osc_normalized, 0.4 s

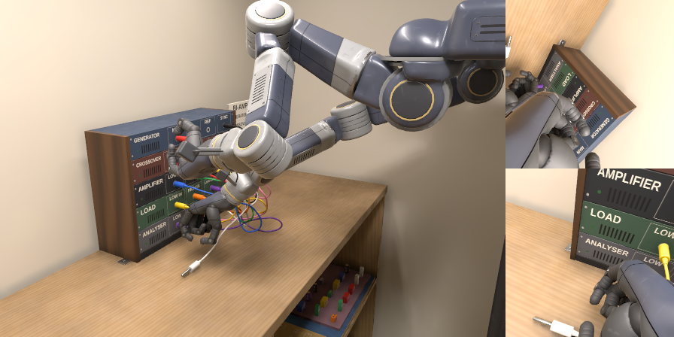R 519 320 868, -7 44 -90, 99 16 0, 11, tips 17 28 106, 18 65 108, 7 44 74, -10 40 66, -21 39 59. L 456 419 1153, 88 -23 41, -44 -5 90, 11, tips 17 -28 106, 18 -66 108, 6 -44 74, -10 -41 65, -21 -40 59. Base. Camera -133 907 1311, 61 -74 -28, -78 -63 -1

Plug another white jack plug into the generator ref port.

[-0.076, 0.102, -0.191, -0.014, -0.005, 0.038, 0.77, 0.000, 0.000, 0.000, 0.000, 0.000, 0.000, 0.000, 0.000, 0.000, 0.000, 0.000, 0.000, 0.000, 0.000, 0.000, -0.001, -0.002, 0.001, 0.000, 0.000, 0.000, 0.75, 0.000, 0.000, 0.000, 0.000, 0.000, 0.000, 0.000, 0.000, 0.000, 0.000, 0.000, 0.000, 0.000, 0.000, 0.000, 0.000, 0.000, 0.000]
